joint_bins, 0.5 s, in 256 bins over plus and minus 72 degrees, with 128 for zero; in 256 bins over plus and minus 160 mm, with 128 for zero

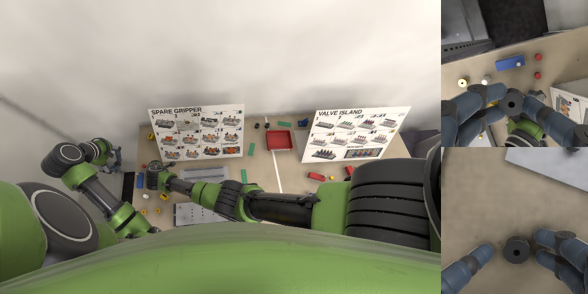R joints -65 24 45 -37 -43 -118, 354 259 19, 0 -1 -100, -90 -43 0, 40, tips 0 -29 146, 12 28 147, -12 27 147. L joints 41 -12 130 33 -94 130, 358 381 252, 0 0 -100, 95 -32 -1, 14, tips 0 15 145, 12 -15 147, -12 -15 146. Torso joints 844. Base. Head -4 67. Camera 91 -1 965, 39 -3 -92, -7 -100 0

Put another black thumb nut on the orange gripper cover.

128 128 128 128 128 128 54 128 134 128 128 121 128 128 121 128 128 128 128 128 128 128 0 128 128 128 128 128 128 128 128 128 128 128 128 128 128 128
